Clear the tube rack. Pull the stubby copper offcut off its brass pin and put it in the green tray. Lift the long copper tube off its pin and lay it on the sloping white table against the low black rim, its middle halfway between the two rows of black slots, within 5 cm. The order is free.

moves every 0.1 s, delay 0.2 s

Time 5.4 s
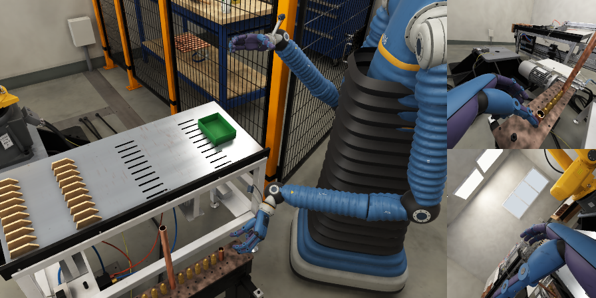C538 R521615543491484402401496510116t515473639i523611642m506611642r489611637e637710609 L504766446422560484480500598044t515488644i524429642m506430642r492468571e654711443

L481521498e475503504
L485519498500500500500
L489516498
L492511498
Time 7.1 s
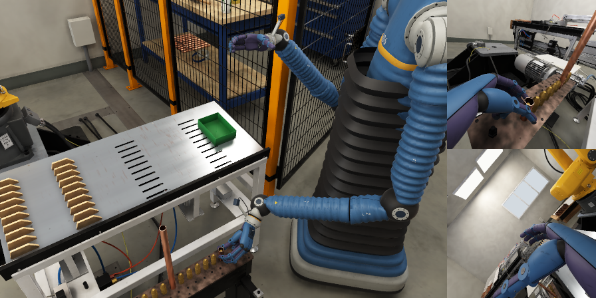C538 R521615543491484402401496510116t515473639i523611642m506611642r489611637e637710609 L493780445422560483479500598027t515482644i524440642m506441642r492468571e641712445

Li500505500m500499499
Lt500497501i500501500m500503499
Lt501492501i499502499m500505499r500500498
Lt501488501i499504498m500507498r500500496
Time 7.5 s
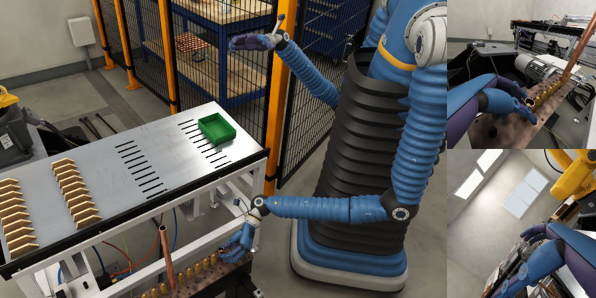C538 R521615543491484402401496510116t515473639i523611642m506611642r489611637e637710609 L493780445422560483479500598025t515483644i524444643m506441642r492468571e641712445

Lt501489500i499506497m500507497
Li499507497m500508497r500500496
Lr500499496
Lm499508497
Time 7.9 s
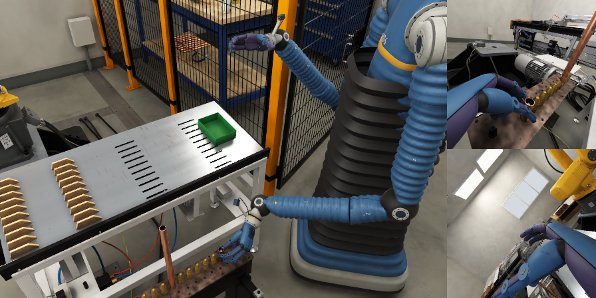C538 R521615543491484402401496510116t515473639i523611642m506611642r489611637e637710609 L493780445422560483479500598020t515478645i524444642m507442642r492468567e641712445

Lr500499497
L500496501r500499497
L500488501
L500478500r500499497
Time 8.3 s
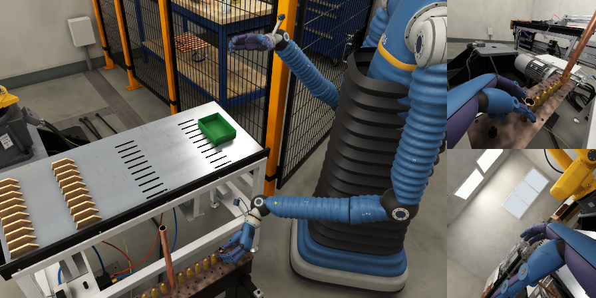C538 R521615543491484402401496510116t515473639i523611642m506611642r489611637e637710609 L493780445422560483479500598020t514478645i524444642m506443643r491467562e641712445

L501471500
L501467501r499499498e506498494
L501466501e505498493
L500464501500501501500r500498499e505499494
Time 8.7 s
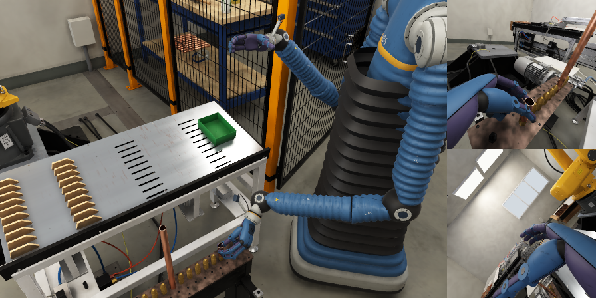C538 R521615543491484402401496510116t515473639i523611642m506611642r489611637e637710609 L493771445422560484479500598020t514479645i524444642m506443643r491466559e644712444

L501459501500502501500e507499492
L501452502500504501500e508498489
L502448503500505501500e508496486
L502446504499506501500e506496483
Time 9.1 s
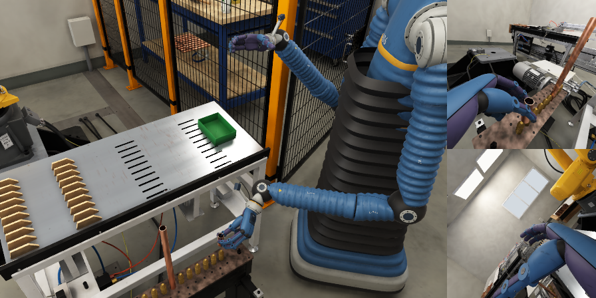C538 R521615543491484402401496510116t515473639i523611642m506611642r489611637e637710609 L493754445421560485482500598020t515479645i524444642m506444642r491464558e647711440

L502445504499507502500e504495482
L502445504500508502500e503496483
L501445507500508502500e500496484
L501446511500508501500e495496485
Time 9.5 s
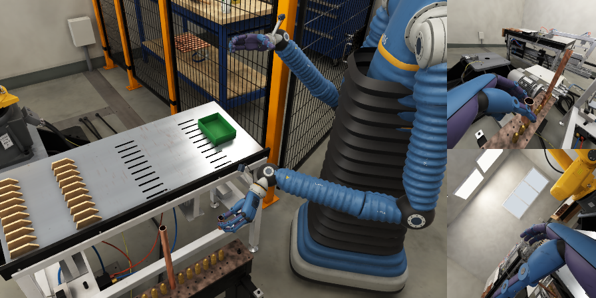C538 R521615543491484402401496510116t515473639i523611642m506611642r489611637e637710609 L494732447419559493491500600020t515479645i524444642m506444642r491464558e649709433

L501447516500508502500e492497488
L500449520499509502500e490498491
L500453527499510502500e487499495
L499457533500510502500e483500499
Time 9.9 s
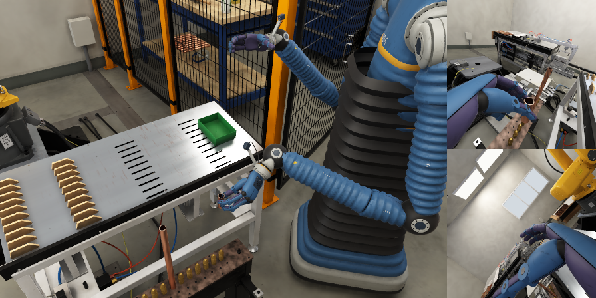C538 R521615543491484402401496510116t515473639i523611642m506611642r489611637e637710609 L494709453418557503503500600020t515479645i524444642m506444642r491464558e647708428

L498464539500510502500e481501504
L498471544500510502500e481503509
L497477548500509502500t499490500i498506498m500506497e481503514
L497484550500509501500e482504517
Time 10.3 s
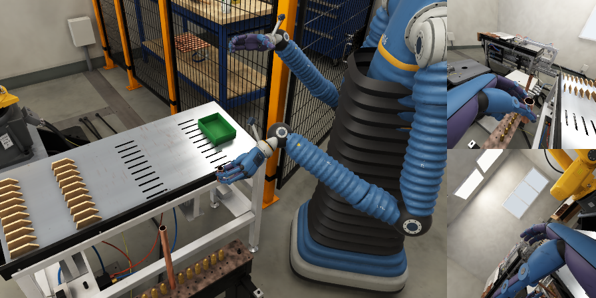C538 R521615543491484402401496510116t515473639i523611642m506611642r489611637e637710609 L493692469418555514518501598020t515479645i524444642m506444642r491464558e639709429

L496490552500509501500e483504520
L496497553500509502500e485505521
L496500553500508502500e486504522
L496502553500507501500e486503523
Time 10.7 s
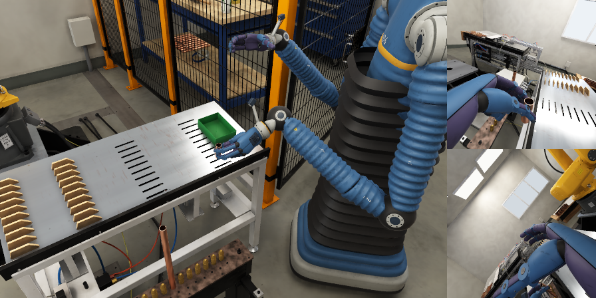C538 R521615543491484402401496510116t515473639i523611642m506611642r489611637e637710609 L490687491420554525531502595020t514479645i523444642m506444642r491464558e631711438

R501498500 L496504553500507501500e478499512
L496504552500508501500e471497504
L496504551500508501500e472498506
L496505552500508501500e466495505
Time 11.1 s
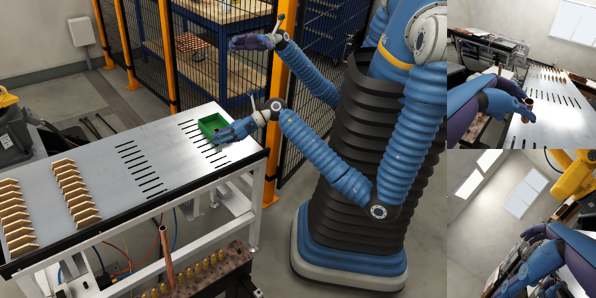C538 R521615543491484402401496510116t515473639i523611642m506611642r489611637e637710609 L488689515422553533540503591020t514479645i523444642m506444642r491464558e622711444

L496505552500507501500e468495509
L496504552500507501500e467494510
L497504553501508501500e465493511
L496504551500508501500e461490509
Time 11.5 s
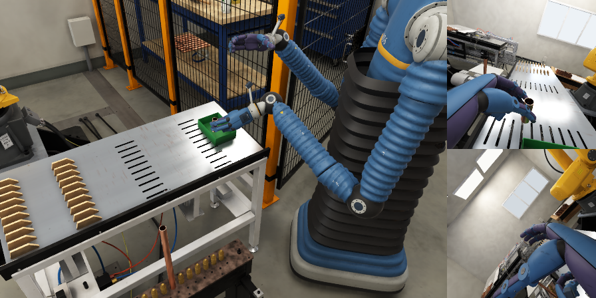C538 R520615543491484402401496510116t515473639i523611642m506611642r489611637e637710609 L486692538425552541550504587020t514479645i523444642m506444642r491464558e608709449

L496504547500507501500e463489510
L496502541500506500500e474492515
L498502532500505500500e486496516
L499501523500504500500
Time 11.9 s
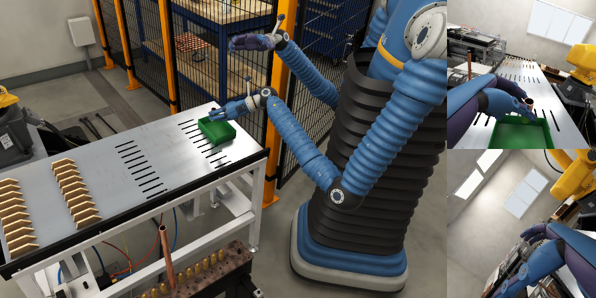C538 R520615543491483402401496510116t515473639i523611642m506611642r489611637e637710609 L483694560428550548558506581020t514479645i523444642m506444642r491464558e594705454

L500499511
L501498502501501500500
hold
L500498499
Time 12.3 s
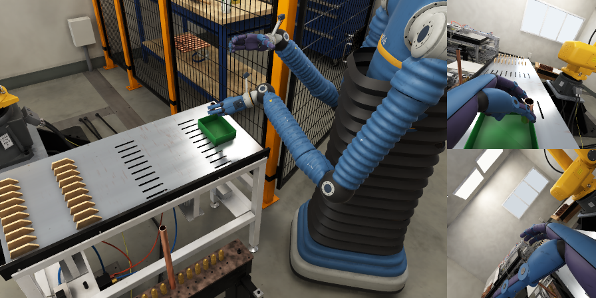C538 R521615543491483402401496510116t515473639i523611642m506611642r489611637e637710609 L483695569430551551561506579020t514479645i523444642m506444642r491464558e592705458

hold
hold
hold
hold
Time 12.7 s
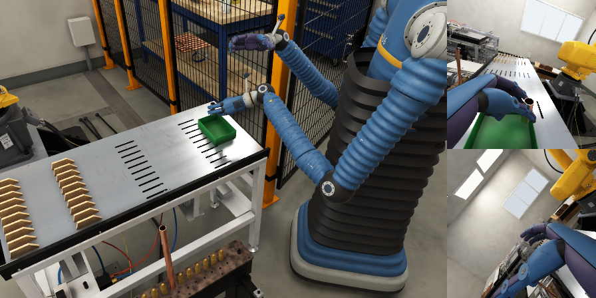C538 R521615543491483402401496510116t515473639i523611642m506611642r489611637e637710609 L483695569430550551562505579020t514479645i523444642m506444642r491464558e592705458

hold
L501499498
hold
L501498499
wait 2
L502506498499499500500
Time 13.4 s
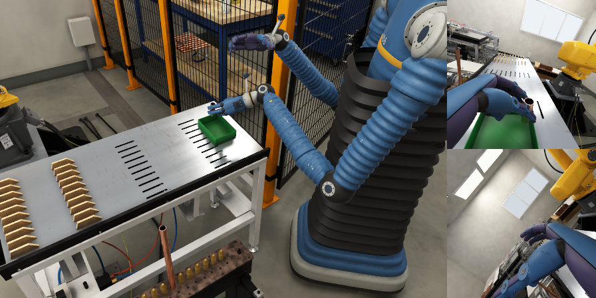C538 R521615543491483402401496510116t515473639i523611642m506611642r489611637e637710609 L483695569430550551562505579020t514479645i523444642m506444642r491464558e592705458

L503514496498497499500
L503520495497497499500i500505498e505502500
L502521495497497499500e504501499
L502519496e504501500
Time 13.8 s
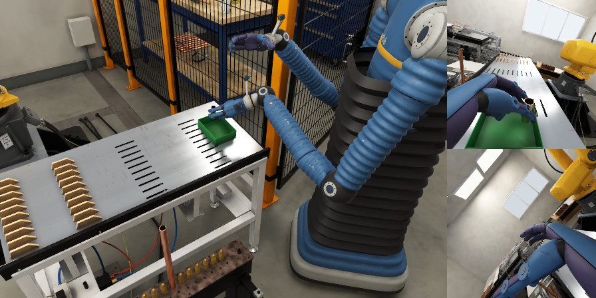C538 R521615543491483402401496510116t515473639i523611642m506611642r489611637e637710609 L484701567430552548559507580020t514479645i523444642m506444642r491464558e594706458

L502517498499498500500e504501500
L501514498e503501500
L501511499
L501505499
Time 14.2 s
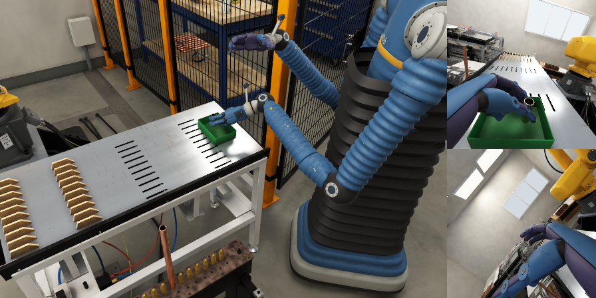C538 R521615543491483402401496510116t515473639i523611642m506611642r489611637e637710609 L484709566428553545557508582020t514479645i524444642m506444642r491464558e596706458

hold
hold
L501499500t500495500i499502499m500503499
Lt500501500i500501500m500501500
Li500499500m500499500
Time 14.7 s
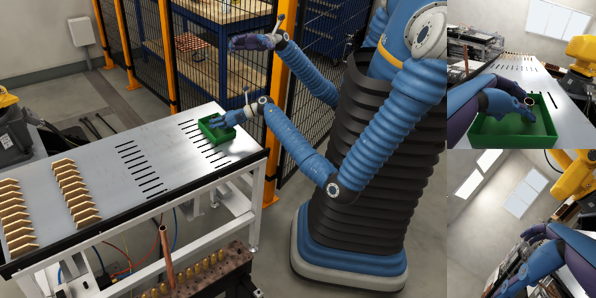C538 R521615543491483402401496510116t515473639i523611642m506611642r489611637e637710609 L484711566428553545557508582020t514479645i524444642m506444643r491464558e596706458

hold
Lt500501500i500499499m500499499
Li500499500m500499500
Lt500505500i500495500m500495500r500500501
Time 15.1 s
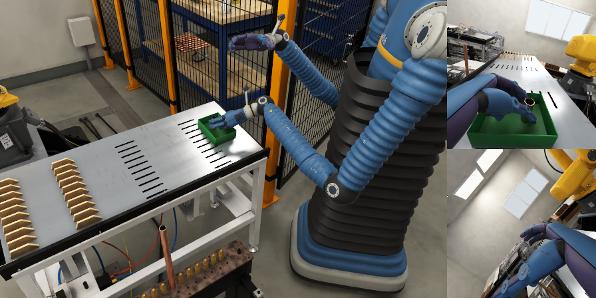C538 R521615543491483402401496510116t515473639i523611642m506611642r489611637e637710609 L484711566428554545557508582024t514481645i524442642m506442643r491464558e597706458

Lt501506500i500491500m500491500r500502505
Lr500502506
Lr500502507
Lr500502506
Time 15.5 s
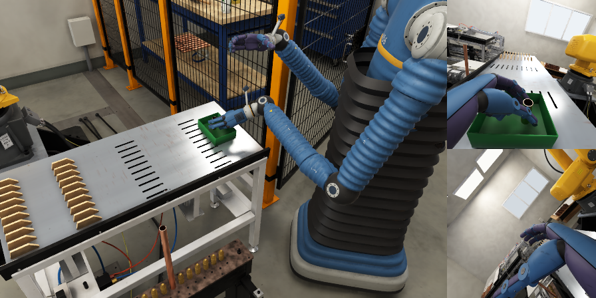C538 R521615543491483402401496510116t515473639i523611642m506611642r489611637e637710609 L484711566428554545557508582038t515487645i524434642m506434642r491466562e597706458

Lt500499500r500502505
Lt500498500r500502504
Lt500497500r500501502
hold
L501492499t500503499i500496500m500496500
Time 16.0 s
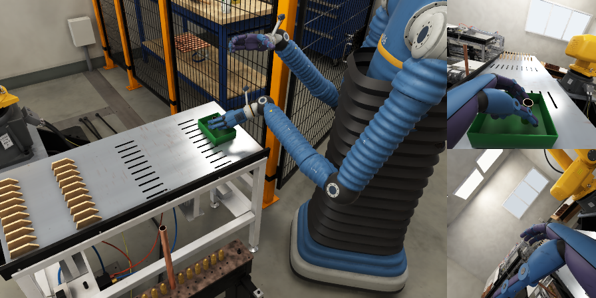C538 R521615543491483402401496510116t515473639i523611642m506611642r489611637e637710609 L484711566428554545557508582038t515486645i524433642m506433642r491469570e597706458

L501481500
L501470500e492498503
L501463499e489497503
L501460494501501500500e490496499
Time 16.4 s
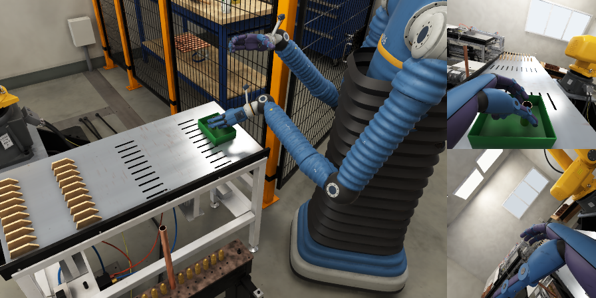C538 R521615543491483402401496510116t515473639i523611642m506611642r489611637e637710609 L484706566428553545557508582043t515487644i524429642m506429642r491469570e595706458

L500459487502501501500t500501500e493496491
L500466473503502503500e498497476
L500480458504503504500e505497457
L500492448506504505500e512496443
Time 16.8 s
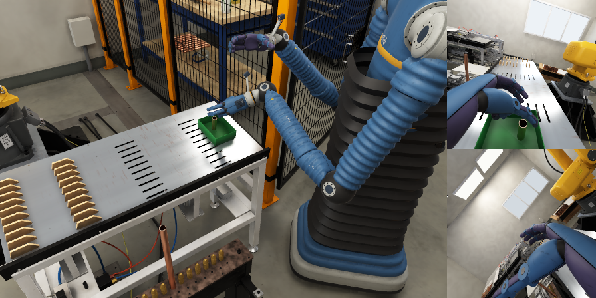C538 R521615543491483402401496510116t515473639i523611642m506611642r489611637e637710609 L484689562428552547558507581044t515488644i524429642m506429642r491469570e592704454

L499498443507504505500e517493437
L499503442507504505500e520490435
L499505443507504506500e521486436
L499505443507504506500e523483437
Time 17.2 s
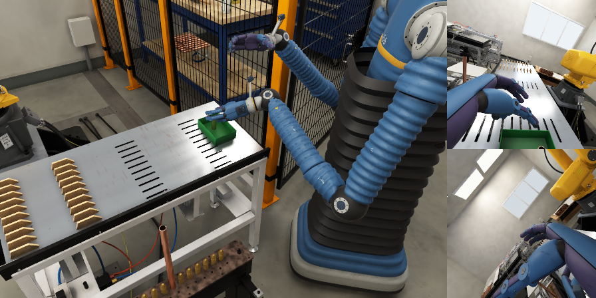C538 R521615543491484402401496510116t515473639i523611642m506611642r489611637e637710609 L484686540428543555562504578044t515488644i524429642m506429642r491469570e599702427

L499504443507504506500e524480440
L500504443506504506500e524477443
L499504444506504505500e528478450
L499504444507504505500e542489468
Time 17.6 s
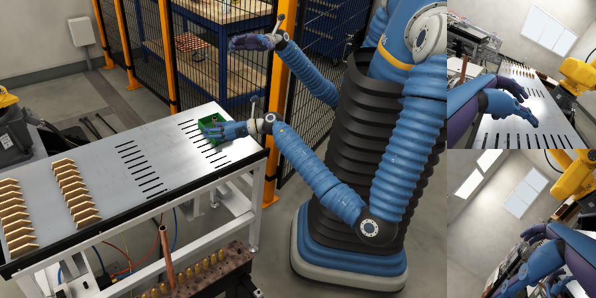C538 R521615543491484402401496510116t515473639i523611642m506611642r489611637e637710609 L483688516429531563567502574044t515488644i524429642m506429642r491469570e610693401

L499504445507504506500e556502487
L500505444507504506500e560510502
L499505444507503505500e558513512
L499505443506503505500e551513517
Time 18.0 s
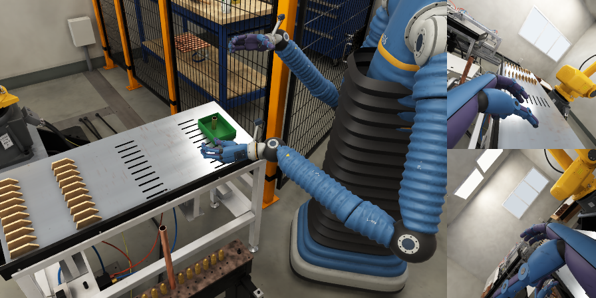C538 R521615543491484402401496510116t515473639i523611642m506611642r489611637e637710609 L483690492431519570572501570044t515488644i524429642m506429642r491469570e631691392

L498506443506503506500e541510516
L497508444506503506500e529506511
L496509445506503505500e518502506
L494511446505504504500
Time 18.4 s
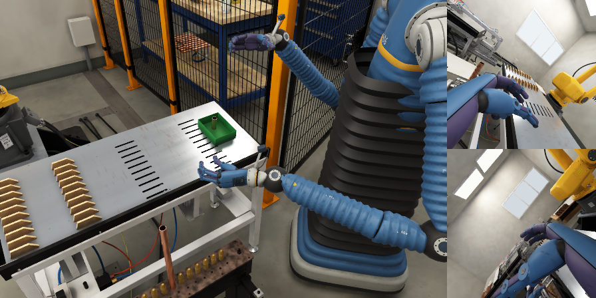C538 R521615543491484402401496510116t515473639i523611642m506611642r489611637e637710609 L483693467435507575576500565044t515488644i524429642m506429642r491469570e648694396

L492513447505504503500
L490516448504504503500
L488518449503503503500
L486521451502503502500
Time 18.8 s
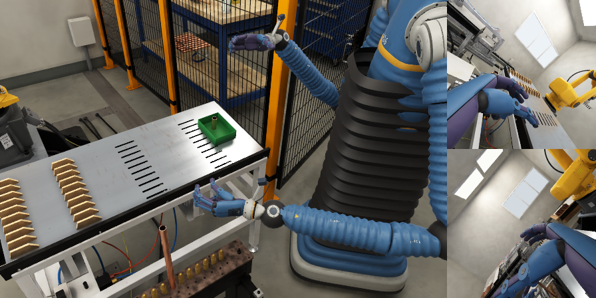C538 R520615543491484402401496510116t515473639i523611642m506611642r489611637e637710609 L480698444440497580580499560044t515488644i524429642m506429642r491469570e650693395

L485523453501504501500
L484525454500504500500e474495492
L482528456499503500500
L481529458498503499500
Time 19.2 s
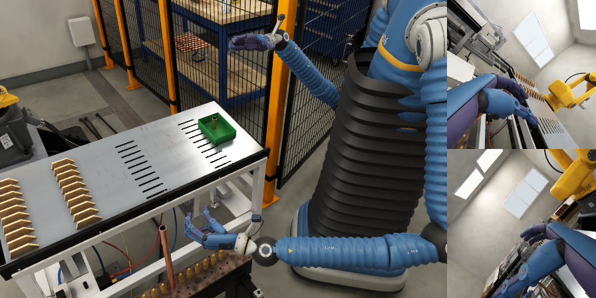C538 R520615543491484402401496510116t515473639i523611642m506611642r489611637e637710609 L474708422445494583583500555044t515488644i524429642m506429642r491469570e641691392

L480529460498503499500
L479532463498503499500
L478536468497504499500e450496506
L480537479497504498500e449497511
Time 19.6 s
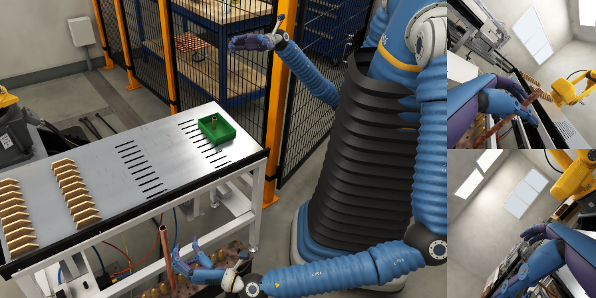C538 R520615543491484402401496510116t515473639i523611642m506611642r489611637e637710609 L466722404449495586586500551044t515488644i524429642m506429642r491469570e624689390

L483537495497503498500
L487531506498502499500
L492521511498502499500
L496511509
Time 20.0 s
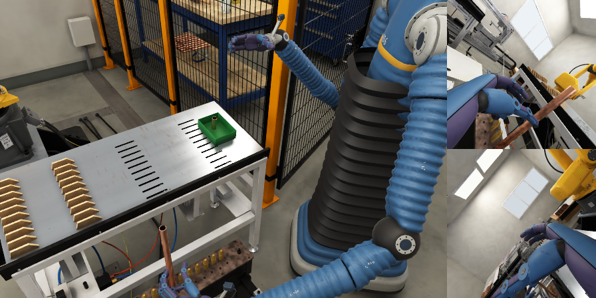C538 R520615543491484402401496510116t515473639i523611642m506611642r489611637e637710609 L458739397454498589589500546044t515488644i524429642m506429642r491469570e605688396

L499503504
hold
hold
hold
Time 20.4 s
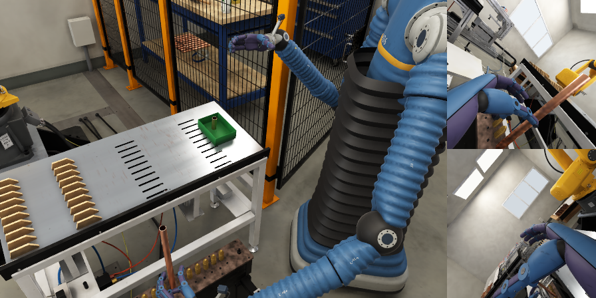C538 R521615543491484402401496510116t515473639i523611642m506611642r489611637e637710609 L456745400455500589589500545044t515488644i524429642m506429642r491469570e602689398

hold
L501497501
L501498502
L497501510
L493504520
L490505525
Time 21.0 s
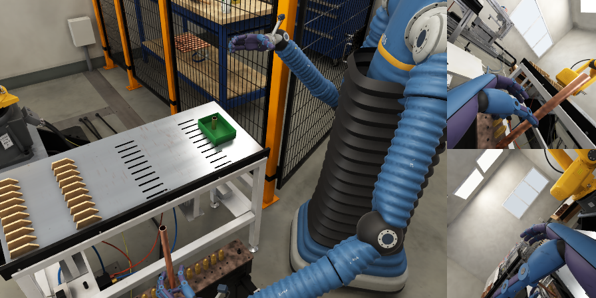C538 R521615543491484402401496510116t515473639i523611642m506611642r489611637e637710609 L455745402455500589589500545044t515488644i524429642m506429642r491469570e601689399

L490504525
L491502522
L494501517
L497499509
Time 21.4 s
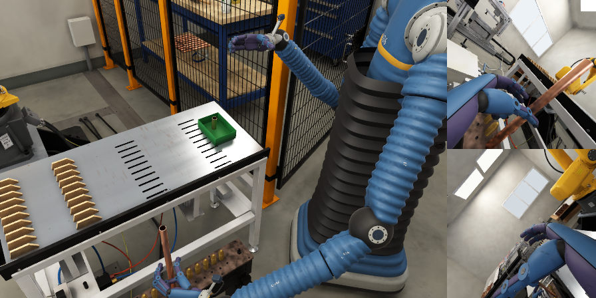C538 R520615543491484402401496510116t515473639i523611642m506611642r489611637e637710609 L451748412455500589589500545044t515488644i524429642m506429642r491469570e598691405

hold
hold
Lt500496500i500504500m500504500
L501498501t500495500i500505500m500506500
Lt500495500i500505500
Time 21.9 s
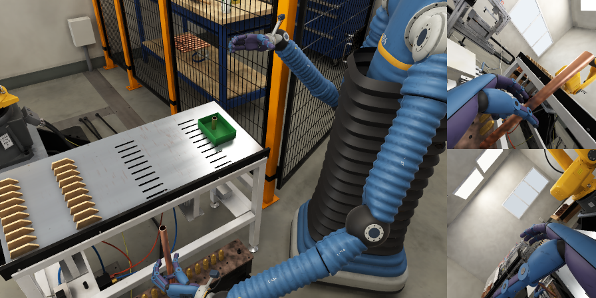C538 R521615543491484402401496510116t515473639i523611642m506611642r489611637e637710609 L450748414455500589589500545042t515487644i524430642m506430642r491469570e597691406

Lt500495500i500505500m500506500
Lt500495500i500505500m500506500
Lt500495500i500505500m500506500
Lt500495500i500505500m500506500
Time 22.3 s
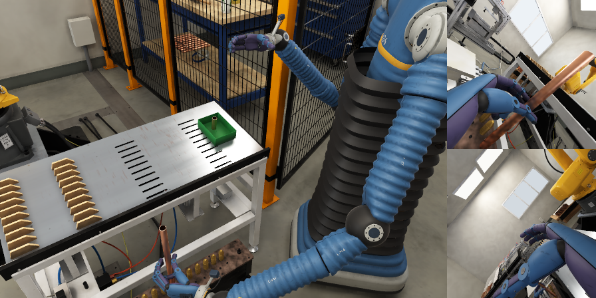C538 R520615543491484402401496510116t515473639i523611642m506611642r489611637e637710609 L450748414455500589589500545027t515480644i524437642m506438642r491469570e597691406

Lt499500500i500505500m500501499
Lt500499500i499501500m500502499
Lt500492501i499503499m500504498r500500499
Lt501484500i499505497m500507497r500500496
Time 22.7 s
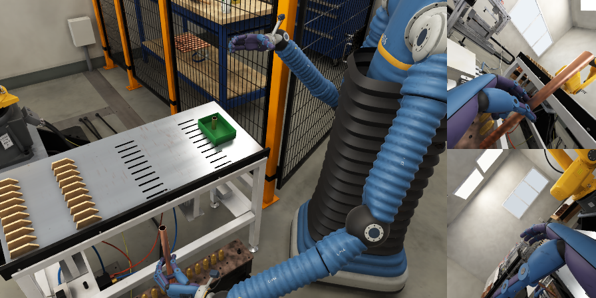C538 R520615543491484402401496510116t515473639i523611642m506611642r489611637e637710609 L450748414455500589589500545023t515479644i524441643m506441643r491469570e597691406

Lt501481500i499507497m499509497
Lt501483499m499509496r500500496
Lt501485499i499508497r500499496
hold
Lr500499497
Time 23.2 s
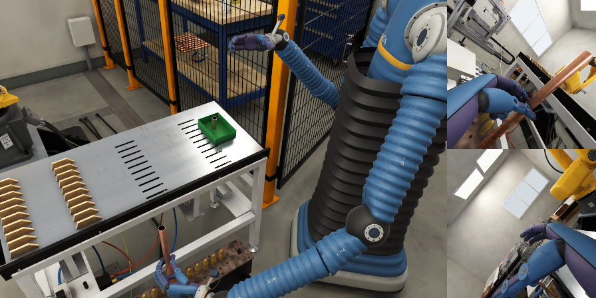C538 R520615543491484402401496510116t515473639i523611642m506611642r489611637e637710609 L450748414455500589589500545020t515475645i524440642m506441643r491469565e597691406

Lr500499497
hold
Lr500499497
L501497502
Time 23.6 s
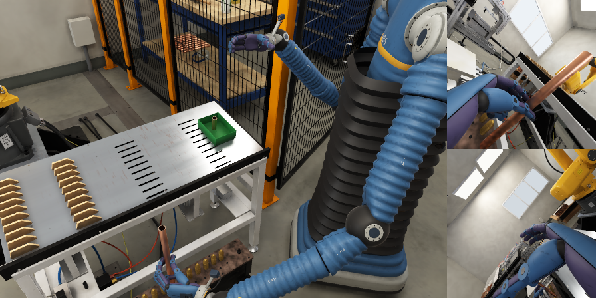C538 R520615543491484402401496510116t515473639i523611642m506611642r489611637e637710609 L450748414455500589589500545020t515476644i524441642m506441643r491467561e597691406

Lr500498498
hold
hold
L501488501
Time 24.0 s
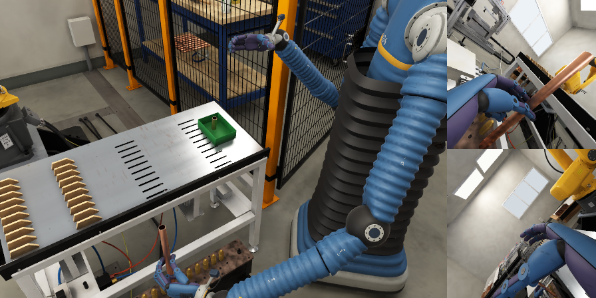C538 R520615543491484402401496510116t515473639i523611642m506611642r489611637e637710609 L450748414455500589589500545020t515476644i524441642m506441643r491465558e597691406

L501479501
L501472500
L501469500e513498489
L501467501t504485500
